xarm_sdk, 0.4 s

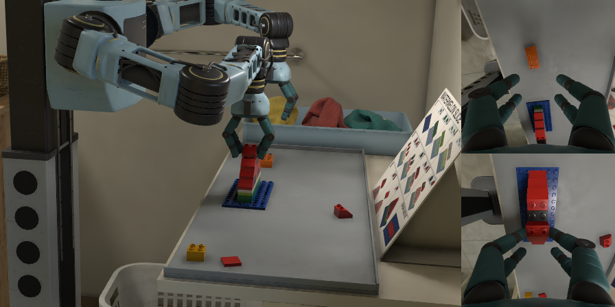R 383 -27 125, 0 1 -100, 100 -2 0, 25, tips 19 -21 131, 19 20 131, -19 29 131, -19 -28 131. L 411 250 155, 0 0 -100, 99 -17 0, 55, tips 19 35 131, 19 -36 131, -19 -35 131, -19 36 131. Base. Camera 552 -1675 559, -12 96 -26, 99 13 3
right.set_servo_cartesian([382.9, -26.6, 124.7, 179.7, -0.6, 89.0])
right.set_gripper_position(187)
right.move_thumb(18.5, -20.9, 130.7)
right.move_index(18.6, 20.0, 131.0)
right.move_middle(-18.6, 29.1, 131.4)
right.move_ring(-18.6, -28.0, 131.4)
left.set_servo_cartesian([410.6, 249.8, 155.4, 179.8, 0.2, 80.4])
left.set_gripper_position(416)
left.move_thumb(18.5, 35.2, 130.5)
left.move_index(18.6, -35.7, 130.5)
left.move_middle(-18.6, -35.3, 131.0)
left.move_ring(-18.6, 35.7, 131.2)
base.move(0.0, 0.0, 0.0)

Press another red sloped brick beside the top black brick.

right.set_servo_cartesian([382.9, -26.9, 120.4, 179.7, -0.6, 89.0])
right.set_gripper_position(76)
right.move_thumb(18.5, 5.5, 120.0)
right.move_index(18.6, -21.4, 105.6)
right.move_middle(-18.6, 29.2, 131.3)
right.move_ring(-18.6, -28.1, 131.3)
left.set_servo_cartesian([410.6, 249.7, 155.4, 179.8, 0.1, 80.4])
left.set_gripper_position(421)
left.move_thumb(18.5, 35.4, 130.5)
left.move_index(18.6, -35.5, 130.6)
left.move_middle(-18.6, -35.4, 130.5)
left.move_ring(-18.6, 35.4, 131.2)
base.move(-0.1, 0.0, 0.0)
